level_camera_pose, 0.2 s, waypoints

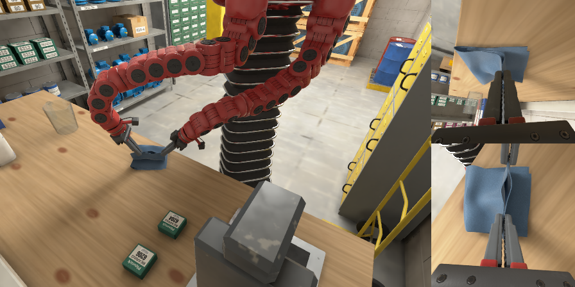R -310 627 734, 34 93 17, 1 17 -98, 3. L -204 629 735, -68 72 12, 1 17 -99, 3. Camera 1583, 1 62 79, 100 -2 0
R422657433534593517501517402003 L449657434432572512501517401003

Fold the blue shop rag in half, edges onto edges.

R422659430534591523501524403004 L449661431432571517500524403003
